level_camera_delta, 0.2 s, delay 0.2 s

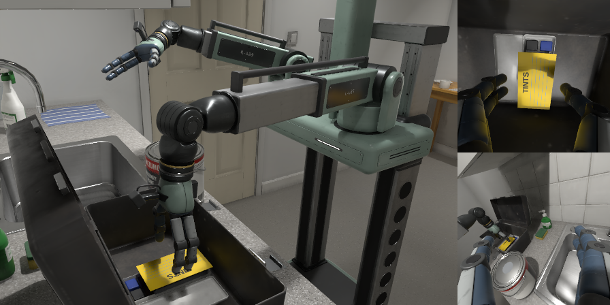R -259 184 1004, -30 29 -91, -89 25 38, 126, tips 0 -75 146, 12 74 147, -12 74 147. L -102 438 577, -10 99 -7, -53 1 85, 86, tips 0 52 145, 12 -51 147, -12 -51 147. Camera 523, 1 39 92, 100 -1 0

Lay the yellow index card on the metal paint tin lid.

R500500500 L505535506506501491501t500499500i500500500m500500500
